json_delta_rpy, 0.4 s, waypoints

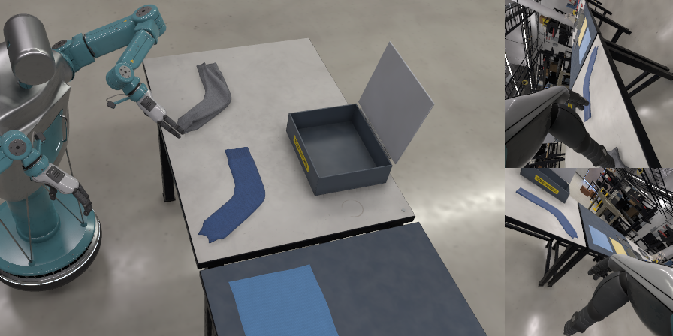R 466 -285 154, 0 0 -100, 100 -1 0, 93, tips 15 -7 124, 22 101 125, 4 101 125. L 550 145 93, 29 40 -87, -88 47 -8, 96, tips 15 12 123, 22 -106 124, 4 -106 126. Base. Camera 1169 -1028 1379, -18 64 -75, 94 33 6

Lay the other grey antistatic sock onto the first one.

{"right": {"position": {"x": 0.3, "y": 0.1, "z": -0.1}, "middle": {"middle_x": 0.0, "middle_y": -0.6, "middle_z": 0.0}}, "left": {"position": {"x": 13.5, "y": 106.7, "z": -47.1}, "rotation": {"roll": 5.4, "pitch": -1.2, "yaw": 8.5}, "thumb": {"thumb_x": 0.0, "thumb_y": 0.3, "thumb_z": 0.1}, "index": {"index_x": 0.0, "index_y": -0.2, "index_z": 0.5}, "middle": {"middle_x": 0.0, "middle_y": -0.2, "middle_z": 0.0}}, "base": {"forward": 0.1, "left": 0.1, "turn_left": 0.0}}
